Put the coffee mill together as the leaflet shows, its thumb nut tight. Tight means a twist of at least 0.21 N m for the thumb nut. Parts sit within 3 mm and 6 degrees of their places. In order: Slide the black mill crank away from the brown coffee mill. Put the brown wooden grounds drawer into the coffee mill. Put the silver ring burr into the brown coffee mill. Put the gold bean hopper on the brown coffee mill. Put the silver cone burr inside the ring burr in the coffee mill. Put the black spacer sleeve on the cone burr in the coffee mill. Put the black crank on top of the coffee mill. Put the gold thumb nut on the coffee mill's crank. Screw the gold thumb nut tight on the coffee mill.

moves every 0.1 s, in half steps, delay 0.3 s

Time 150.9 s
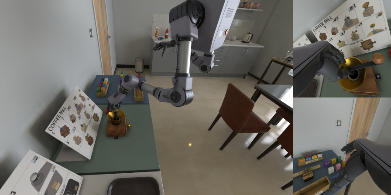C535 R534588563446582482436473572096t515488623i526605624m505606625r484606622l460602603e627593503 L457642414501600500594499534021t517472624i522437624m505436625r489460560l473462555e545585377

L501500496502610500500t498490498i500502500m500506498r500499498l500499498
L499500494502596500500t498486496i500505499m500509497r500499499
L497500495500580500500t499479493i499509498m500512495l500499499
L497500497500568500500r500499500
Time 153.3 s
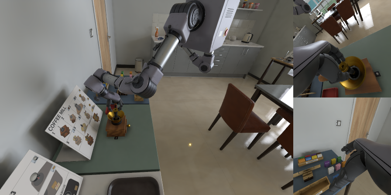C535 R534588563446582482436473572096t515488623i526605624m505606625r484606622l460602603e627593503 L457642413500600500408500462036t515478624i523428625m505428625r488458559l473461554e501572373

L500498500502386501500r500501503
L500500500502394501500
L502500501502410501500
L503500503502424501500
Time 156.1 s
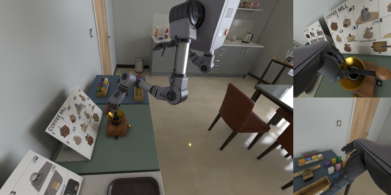C535 R534588563446582482436473572096t515488623i526605624m505606625r484606622l460602603e627593503 L457642414501600500575500566021t517472624i522437624m505435625r489460561l473462556e542589387

L501500496502616500500t499482495i500505499m500510497l500499498
L501500496502616500500t499484496i500504499r500499498l500499498
L499500496502608500500t498486496i500504499m500509497r500499499
L499500496502590500500t498488496i500503499m500508497r500499499l500499499
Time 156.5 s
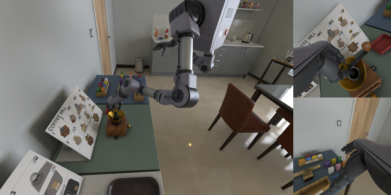C535 R534588563446582482436473572096t515488623i526605624m505606625r484606622l460602603e627593503 L458642414500600499599500485022t517472624i522437624m505435625r488459558l473462553e543575361

L497500497502574500500t497488497r500499499
L497500497500568500500r500499499l500499499
L497502495500566498500t498481494i500506498m500511495
L497502495500566498500t499479493i500507498m500512495
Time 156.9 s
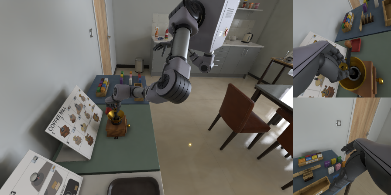C535 R534588562446582482436473572096t515488623i526605624m505606625r484606622l460602603e627593503 L458642414500600500562500422022t516473624i522436624m505435625r488458556l472461552e525556345

L497500495500566500500t499478493i499509498m500514495
L497500497500570500500t499477492i499510497
L495500497498588499500t499477492i499511497m500515494
L495500497500608498500t499478493
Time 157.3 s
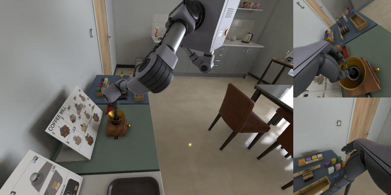C535 R534588563446582482436473572096t515488623i526605624m505606625r484606622l460602603e627593503 L458642414500600500517500402021t516472624i522436624m505435625r488457556l472460551e508545344

L496500499500618498500t499480493i499509497m500515494
L496500499500614498500t499486496i500506498m500510496
L496500499500606498500t500496499i500502500m500503499
L496500501498590500500t501500500i500499500m500499500
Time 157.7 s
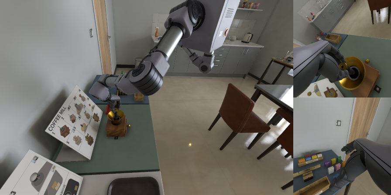C535 R534588562446582482436473572096t515488623i526605624m505606625r484606622l460602603e627593503 L458642413499600500449500414021t515471624i522436625m505434625r488457556l472460551e502553352

L496500501498552500500t501500500i500499500
Lt500501500i500499500
L498500500498504499500i500499500m500499500
Lt499503500i500497500m500497500
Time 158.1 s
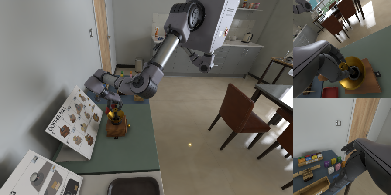C535 R534588563446582482436473572096t515488623i526605624m505606625r484606622l460602603e627593503 L458642413500600501405500468024t516473624i522435625m505433626r488457556l472460551e501571371

Lt499505500i501495500m500494500r500501503l500501503
Li501494500r500503506l500501504
L502500500500478500500i500497500m500498499r500502508l500501504
L502500500500440500500r500501506l500501505
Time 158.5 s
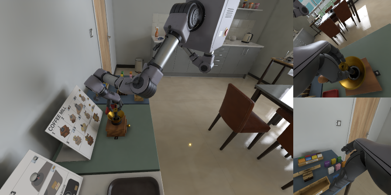C535 R533588562446582482436473572096t515488623i526605624m505606625r484606622l460602603e627593503 L457642413500600500404500471029t515475624i522432625m505431626r488457556l472460551e501573374

L501500498500410500500m500501500r500500504l500501504
L500498500500394502500l500501504
L500498500500386502500r500500502
L502500500502386500500
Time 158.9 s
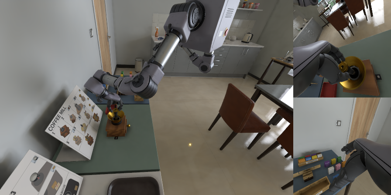C535 R533588562446582482436473572096t515488623i526605624m505606625r484606622l460602603e627593503 L458642413500600499417500445036t515478624i523428625m505427625r489460564l473462557e501569369

L502500500502396501500
L500500502502414501500
L501500504504428501500
L501500506502432501500
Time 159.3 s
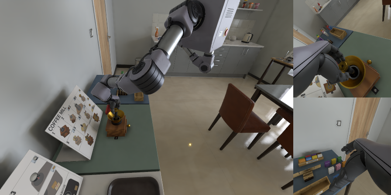C535 R533588562446582482436473572096t515488623i526605624m505606625r484606622l460602603e627593503 L458642413500600498484498401036t515478624i523428625m505428625r489460566l473463560e503550350

L503498503502432501500
L503498503502432501500
L501498504500432502500
L501500504500420502500
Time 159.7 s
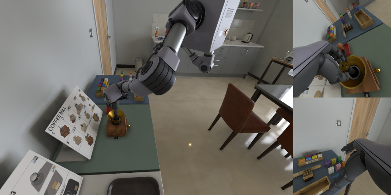C535 R533588562446582482436473572096t515488623i526605624m505606625r484606622l460602603e627593503 L458642413501600499538499408036t515478624i523428625m505428625r489460566l473462560e511546344

L499502502500404502500
L499500502499394502500
L497498503499388502500
L497498503499384502500t500498501i500502501m500503500
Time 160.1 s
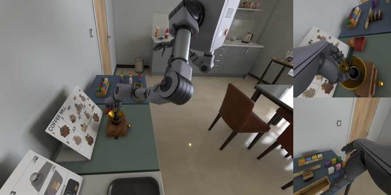C535 R533588562446582482436473572096t515488623i526605624m505606625r484606622l460602603e627593503 L458642414502600500582499443036t515478624i523428625m505428625r489460566l473462560e528558346

L498500500499380502500t500496501i500503501m500505500
L498500500499384502500t500496500i500504500m500505500
L498500500498382500500t500494500i499506500m500505500
L498498500498388499500t501491498i500505499m500503499r500500499l500500499
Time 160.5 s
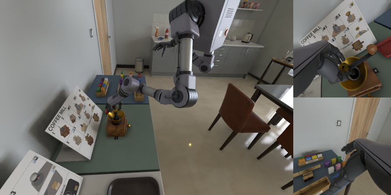C535 R534588562446582482436473572096t515488623i526605624m505606625r484606622l460602603e627593503 L457642414501600501597499523034t515478624i523428625m505429625r489460566l473462560e544578365

L498498500498394499500t503478493i499510497m500508496r500500497l500500498
L498498499496420499500t503473491i499511496m500511495l500500497
L498496499496462499500t503479493i499508497m500508496r500500497
L498496499498506500500t504477492i499509497m500510496r500500497l500500498
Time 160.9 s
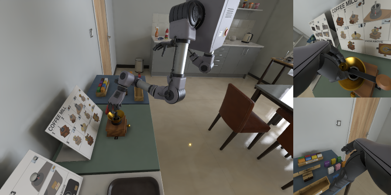C535 R534588563446582482436473572096t515488623i526605624m505606625r484606622l460602603e627593503 L457642414500600501546499589024t514473624i522435625m505434625r489460566l473462559e540590390

L498498499500552500500l500500498
L498498499500588500500t504478492r500500497l500500498
L498498499500606502500t503479493m500509496l500500498
L498498499500614502500t503480494i499508498m500508497r500499497l500499498
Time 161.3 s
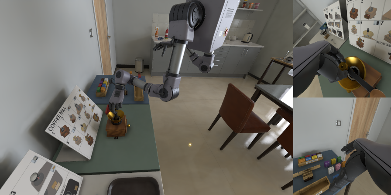C535 R534588563446582482436473572096t515488623i526605624m505606625r484606622l460602603e627593503 L457642414500600500531500595022t514471624i522435624m505435624r489460562l473462556e534592396

L498498499500618502500
L498496500500618502500
L498496500502618500500t501480494i499507498m500506498r500499498l500499498
L498498500502616500500t501481494
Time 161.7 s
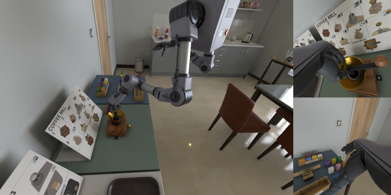C535 R534588563446582482436473572096t515488623i526605624m505606625r484606622l460602603e627593503 L457642414501600500589500545022t515472624i522435624m505436624r488459558l473462553e545586380

L500498500502616500500t500483495
L500498500502604500500i500506498m500505498r500499499l500499499
L500498498504586501500i499507498m500506498
L500498498504572499500t501482494m500507497
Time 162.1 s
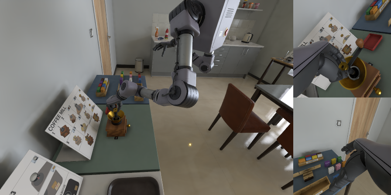C535 R534588562446582482436473572096t515488623i526605624m505606625r484606622l460602603e627593503 L458642414501600499592499460022t515472624i522435625m505435624r488458556l472461552e538568354

L498498499502568500500t501481494i499509498m500508497
L498500499500568500500i499509497
L500500498500566500500t501480494i499510497m500509497
L500498498500566498500
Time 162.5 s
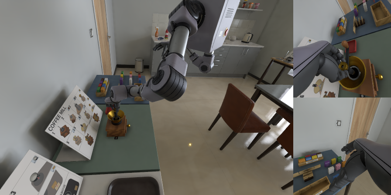C535 R534588562446582482436473572096t515488623i526605624m505606625r484606622l460602603e627593503 L458642414500600500550500414022t515471624i522434625m505435624r488457556l472460551e520552344

L498498499500576498500t501480493
L498498499500594498500
L500498500500608498500t501482494
L500498500500618498500
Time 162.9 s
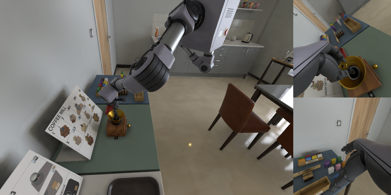C535 R533588562446582482436473572096t515488623i526605624m505606625r484606622l460602603e627593503 L458642413499600499502499400022t515470624i522434625m505434625r488457555l472460551e505544346

L498500499500614498500t501489497i500506498m500506498
L498500500500604498500t500498500i500501500m500501500
L500500500498586499500t501500500i500499500m500499500
L500500500498546499500t500500499i500499500
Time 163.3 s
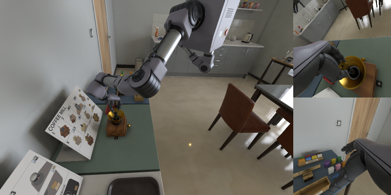C535 R533588562446582482436473572096t515488623i526605624m505606625r484606622l460602603e627593503 L458642413499600500430500429022t514471624i522434625m505434625r488457555l472460551e502560358

Lt500500499i500499500m500499500
Lt499500500i500499500m500499500
Lt500503500i500496500m500496500
Lt500504500m500495500
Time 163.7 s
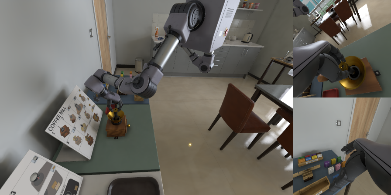C535 R533588563446582482436473572096t515488623i526605624m505606625r484606622l460602603e627593503 L457642413500600501404500471026t515473624i522432625m505432625r488457555l472460551e501573374

L500500500500470500500t500503500i500498500m500497500
L500500500500430500500t500503500i500499500r500502504l500502504
L501498496500402500500r500503506l501502505
L502498500500388502500r500503507l501502506
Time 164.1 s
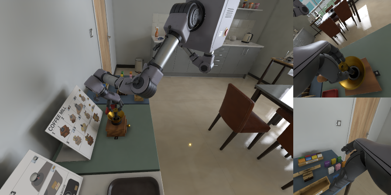C535 R534588563446582482436473572096t515488623i526605624m505606625r484606622l460602603e627593503 L457642414500600500405500468033t515476624i523429625m505428625r488457555l472460551e501573374

L502500501500388502500t500501501i500499500r500501506l500501505
L500500502502388501500r500500504
L500498502502398501500r500500503
L502498501504418501500l500500501
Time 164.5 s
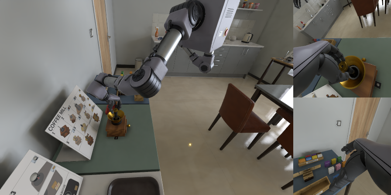C535 R533588562446582482436473572096t515488623i526605624m505606625r484606622l460602603e627593503 L458642413500600498451498413035t515478624i523428625m505428625r489460562l473462557e502559357

L501500504504430501500r500500501
L501500504502432501500
L501498504502432501500
L503498503502430501500
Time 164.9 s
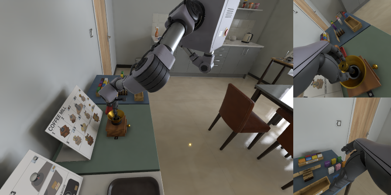C535 R533588562446582482436473572096t515488623i526605624m505606625r484606622l460602603e627593503 L457642413501600499519499402036t515478625i523428625m505428625r489460566l473463559e506545346

L501500504500430502500
L499502502499416502500
L499500502499398502500
L498500500499388502500
